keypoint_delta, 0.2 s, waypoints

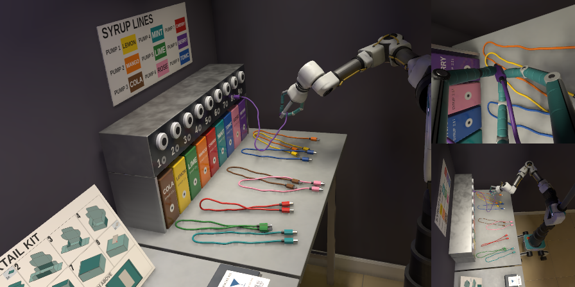R 237 659 1732, -31 76 57, 34 64 -68, 11, tips 0 -18 197, 7 4 197, -8 3 198. Base. Camera 1681, -4 41 91, 99 10 0

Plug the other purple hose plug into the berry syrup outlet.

R475560554416446482444474502t500522492i472483485m529481484 B501500500
